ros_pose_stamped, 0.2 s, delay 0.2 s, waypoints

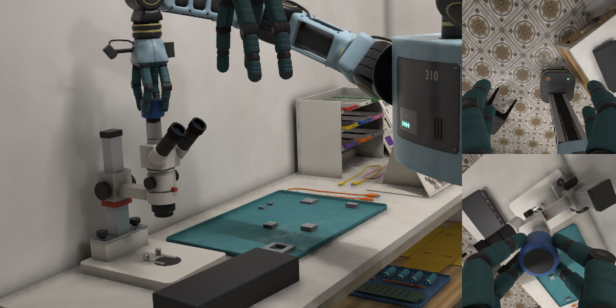R 505 -408 359, 0 0 -100, 10 -99 0, 28, tips 20 -22 130, 19 23 131, -19 23 130, -19 -23 131. L 494 237 484, 0 0 -100, 0 -100 0, 112, tips 19 66 131, 19 -66 131, -19 -66 131, -19 66 131. Base. Camera 773 1108 567, -27 -94 -20, -96 28 -5
right_pose: {position: {x: 0.5055, y: -0.4077, z: 0.3588}, orientation: {x: -0.999, y: -0.051, z: 0.001, w: 0.001}}
right_gripper: {position: 0.0281}
right_thumb: {thumb_x: 0.0203, thumb_y: -0.0216, thumb_z: 0.1302}
right_index: {index_x: 0.0186, index_y: 0.0227, index_z: 0.1307}
right_middle: {middle_x: -0.0186, middle_y: 0.0225, middle_z: 0.1305}
right_ring: {ring_x: -0.0186, ring_y: -0.0228, ring_z: 0.1309}
left_pose: {position: {x: 0.4945, y: 0.2374, z: 0.4844}, orientation: {x: -1.000, y: 0.000, z: 0.001, w: 0.000}}
left_gripper: {position: 0.1117}
left_thumb: {thumb_x: 0.0186, thumb_y: 0.0661, thumb_z: 0.1310}
left_index: {index_x: 0.0186, index_y: -0.0661, index_z: 0.1310}
left_middle: {middle_x: -0.0186, middle_y: -0.0661, middle_z: 0.1310}
left_ring: {ring_x: -0.0186, ring_y: 0.0661, ring_z: 0.1310}
base: {forward: 0.0000, left: 0.0000, turn_left: 0.000}

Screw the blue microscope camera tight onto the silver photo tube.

right_pose: {position: {x: 0.5058, y: -0.4078, z: 0.3596}, orientation: {x: -0.999, y: -0.051, z: 0.001, w: 0.001}}
right_gripper: {position: 0.0362}
right_thumb: {thumb_x: 0.0203, thumb_y: -0.0266, thumb_z: 0.1303}
right_index: {index_x: 0.0186, index_y: 0.0277, index_z: 0.1307}
right_middle: {middle_x: -0.0186, middle_y: 0.0275, middle_z: 0.1305}
right_ring: {ring_x: -0.0186, ring_y: -0.0278, ring_z: 0.1309}
left_pose: {position: {x: 0.4945, y: 0.2368, z: 0.4845}, orientation: {x: -1.000, y: 0.000, z: 0.000, w: 0.000}}
base: {forward: -0.0003, left: -0.0001, turn_left: 0.000}
